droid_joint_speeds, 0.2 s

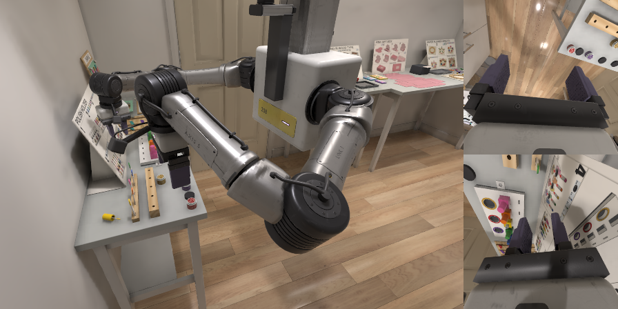R joints 80 44 -71 91 79 -104 122, 577 -280 198, 1 -8 -100, 98 21 0, 34. L joints 82 35 -61 106 90 -115 69, 495 164 286, 0 0 -100, 0 -100 0, 94. Torso joints 374. Base. Camera 590 616 601, -40 -74 -53, -88 47 0

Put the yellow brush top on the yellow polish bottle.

[0.12, -0.56, -0.12, -0.42, -0.12, 0.05, -0.51, 0.64, 0.00, 0.00, 0.00, 0.00, 0.00, 0.00, 0.00, 0.00, -0.002, 0.000, 0.000, 0.00]
